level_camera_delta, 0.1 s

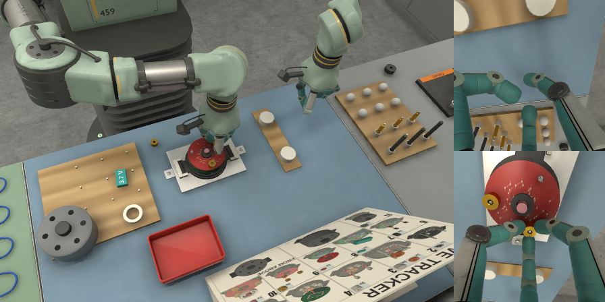R 31 660 417, 0 100 0, -6 0 100, 14, tips 0 -14 145, 13 8 145, -13 7 145. L 258 641 534, 1 100 0, -69 1 72, 9, tips 0 0 147, 16 -10 108, -16 -10 109. Base. Camera 721, 7 86 51, 100 -8 0

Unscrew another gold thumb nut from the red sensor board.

R500499499500426500486t500505498i493494496m508497496 L500500500500500500501t500500500i500500500m500500501 B500500500
